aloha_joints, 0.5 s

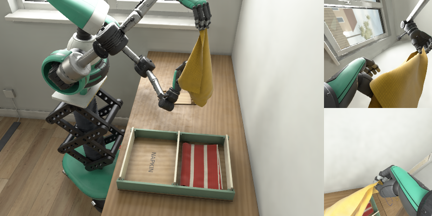R joints 137 -2 -85 50 54 -104 68, 609 -26 527, 34 -22 -91, 77 -49 41, 0, tips 16 50 120, 24 57 126, 4 54 124, -13 51 122, -28 53 109. L joints 57 3 -68 70 -95 -106 155, 581 40 282, 83 16 53, 46 -72 -51, 44, tips 15 -18 124, 21 -76 125, 4 -76 125, -13 -75 122, -27 -77 109. Torso joints 213. Base. Camera 691 -1041 975, -18 73 -66, 97 24 0
[0.994, 0.060, -1.189, 1.219, -1.656, -1.853, 2.705, 0.45, 0.015, -0.018, 0.124, 0.021, -0.076, 0.125, 0.004, -0.076, 0.125, -0.013, -0.075, 0.122, -0.027, -0.077, 0.109, 2.385, -0.029, -1.475, 0.872, 0.943, -1.816, 1.191, 0.00, 0.016, 0.050, 0.120, 0.024, 0.057, 0.126, 0.004, 0.054, 0.124, -0.013, 0.051, 0.122, -0.028, 0.053, 0.109, 0.213, 0.000, 0.000, 0.000]

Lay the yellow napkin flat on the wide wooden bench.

[0.998, 0.046, -1.189, 1.192, -1.655, -1.854, 2.718, 0.25, 0.015, -0.030, 0.124, 0.021, -0.066, 0.125, 0.004, -0.067, 0.125, -0.013, -0.065, 0.122, -0.027, -0.066, 0.109, 2.385, -0.029, -1.475, 0.872, 0.943, -1.816, 1.191, 0.00, 0.021, 0.077, 0.102, 0.020, 0.036, 0.115, 0.004, 0.046, 0.120, -0.013, 0.051, 0.122, -0.027, 0.053, 0.109, 0.213, 0.000, 0.000, 0.000]
